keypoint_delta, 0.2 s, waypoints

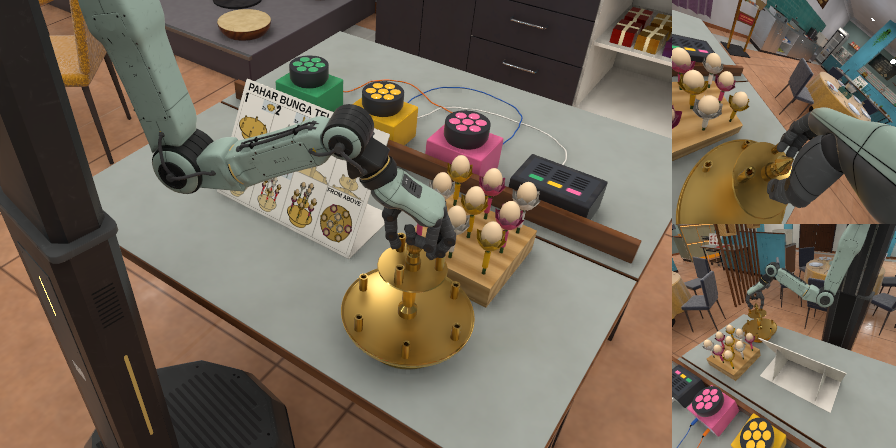R 141 805 867, -1 100 -1, 97 1 -24, 46, tips 20 23 148, 31 88 150, 8 89 150, -13 49 80. Base. Camera 1060, 0 66 75, 100 0 0

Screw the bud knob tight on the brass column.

R500500499495500482508499522t500500500i500500500m500500500r500500500 B500500500
